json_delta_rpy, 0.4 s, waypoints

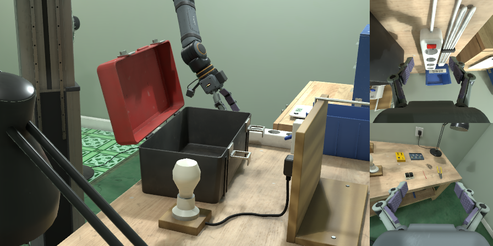R 607 -224 305, 89 23 -40, 35 -90 26, 106. L 233 534 86, 37 45 -81, -74 67 4, 84. Camera 1635 -215 541, -88 37 -30, 38 93 2

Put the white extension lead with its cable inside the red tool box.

{"right": {"position": {"x": -0.3, "y": -1.0, "z": 0.0}}, "left": {"position": {"x": 51.4, "y": 56.7, "z": 4.0}, "rotation": {"roll": 5.7, "pitch": -7.8, "yaw": -3.2}}}
